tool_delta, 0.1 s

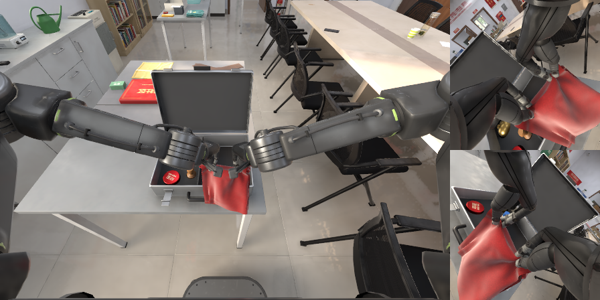R 44 447 308, 0 100 0, -37 0 93, 0, tips 13 31 106, 22 40 105, 7 43 107, -8 36 47, -18 35 43. L -39 445 311, 0 100 0, -38 0 -92, 1, tips 12 -29 105, 18 -43 106, 3 -42 105, -8 -36 47, -18 -35 43. Base. Head 0 50. Camera 1423, 0 77 64, 100 0 0

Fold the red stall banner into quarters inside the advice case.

R491524513499500500500t502526489i494489495m497486492r500500500l501499500 L490477515500500500499t503476489i498513494m500510494r500501500l500500500 B500500500
